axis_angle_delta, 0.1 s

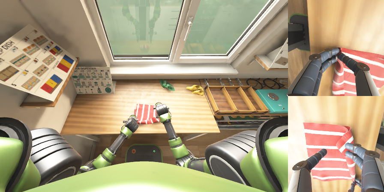R 439 -126 856, -2 -1 -100, -100 -2 2, 46, tips 0 -32 145, 12 31 146, -12 31 146. L 350 89 806, 0 0 -100, 100 6 0, 0, tips 0 11 145, 12 -1 145, -12 0 146. Base. Head 0 58. Camera 101 0 1708, 53 0 -85, 0 -100 0

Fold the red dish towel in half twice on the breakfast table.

right position: -1.3 0.8 -2.9; rotation: 0.00 0.14 0.99 4.0; gripper: 4.6; thumb: 0.0 0.0 0.0; index: 0.0 0.0 0.0; middle: 0.0 0.0 0.0
left position: 0.0 0.0 0.0; rotation: 0.21 0.23 0.95 0.1; thumb: 0.0 -2.7 -1.6; index: 0.0 2.0 -1.2; middle: 0.0 2.3 -1.3
base: 0.0 0.0 0.0
